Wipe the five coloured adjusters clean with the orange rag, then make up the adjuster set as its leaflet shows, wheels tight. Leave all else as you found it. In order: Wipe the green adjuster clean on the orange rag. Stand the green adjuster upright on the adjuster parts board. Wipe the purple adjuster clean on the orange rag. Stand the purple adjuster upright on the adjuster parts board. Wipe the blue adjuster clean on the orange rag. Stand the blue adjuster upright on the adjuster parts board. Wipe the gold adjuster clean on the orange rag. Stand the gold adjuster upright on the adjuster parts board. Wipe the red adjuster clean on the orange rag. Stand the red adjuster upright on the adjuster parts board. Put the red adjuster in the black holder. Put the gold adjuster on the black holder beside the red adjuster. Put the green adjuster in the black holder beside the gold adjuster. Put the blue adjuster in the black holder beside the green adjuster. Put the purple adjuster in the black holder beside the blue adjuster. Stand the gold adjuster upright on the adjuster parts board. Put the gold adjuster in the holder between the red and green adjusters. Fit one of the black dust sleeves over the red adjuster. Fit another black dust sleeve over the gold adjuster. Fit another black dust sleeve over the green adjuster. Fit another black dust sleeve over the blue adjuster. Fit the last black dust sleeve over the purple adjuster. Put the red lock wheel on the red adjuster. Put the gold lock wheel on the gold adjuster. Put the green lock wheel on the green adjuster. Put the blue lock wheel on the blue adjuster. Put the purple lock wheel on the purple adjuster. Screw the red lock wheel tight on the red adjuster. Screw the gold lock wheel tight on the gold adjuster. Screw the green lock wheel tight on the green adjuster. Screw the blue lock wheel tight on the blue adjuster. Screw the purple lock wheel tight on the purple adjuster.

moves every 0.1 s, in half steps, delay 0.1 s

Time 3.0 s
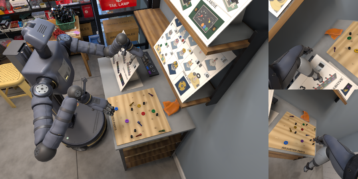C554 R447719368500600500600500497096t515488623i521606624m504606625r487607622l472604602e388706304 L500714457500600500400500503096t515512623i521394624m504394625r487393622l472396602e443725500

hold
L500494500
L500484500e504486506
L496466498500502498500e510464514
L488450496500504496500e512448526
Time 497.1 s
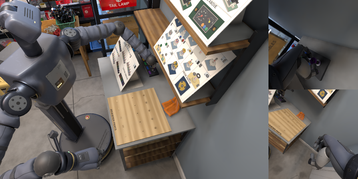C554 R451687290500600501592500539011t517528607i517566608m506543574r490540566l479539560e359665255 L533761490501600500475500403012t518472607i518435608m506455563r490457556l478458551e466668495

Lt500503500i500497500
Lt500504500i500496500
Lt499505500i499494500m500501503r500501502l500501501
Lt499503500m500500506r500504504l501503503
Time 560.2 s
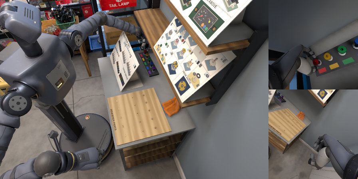C554 R451687290500600500592500539011t517528607i517566608m506543574r490540566l479539560e359665255 L517756543488599493416486448028t515475624i524431625m506431625r490459559l479460554e433665519

L499500502500410500500t500501500r500501505l500500502
L499498502500402500500
L497502501500398500500l500500502
L497506501500396500500r500500502
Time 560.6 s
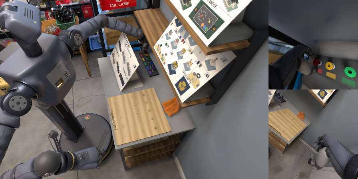C554 R451687290500600500592500538011t517528607i517566608m506543574r490540566l479539560e359665255 L517756543495599486466486407029t515475624i524431625m506431625r490460564l478460557e437673516

L496510499500396500500l500500502
L496512499499394502500
L497514497499408502500l501500501
L498510493499446502500
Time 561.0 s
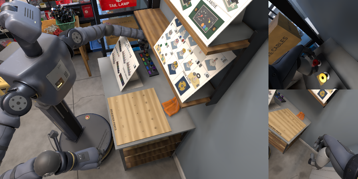C554 R451687290500600500592500538011t517528607i517566608m506543574r490540566l479539560e359665255 L516757544506599487539486409030t515476624i524431625m506431625r490460566l478460559e450684504

Ll501501501
hold
hold
L500500500500504500500t500496500i500505500m500504500
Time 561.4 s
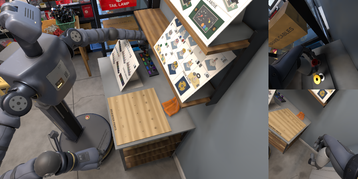C554 R451687290500600500592500538011t517528607i517566608m506543574r490540566l479539560e359665255 L516758543507599488552486416030t515476624i524431625m506431625r490460566l479461560e452684501

L503500499500514500500
L502500501500548500500i500505500m500504500
L501500503500584500500i499501500m500501500
L499500502500602500500t501488497i499505498m500505498r500499498l500500498
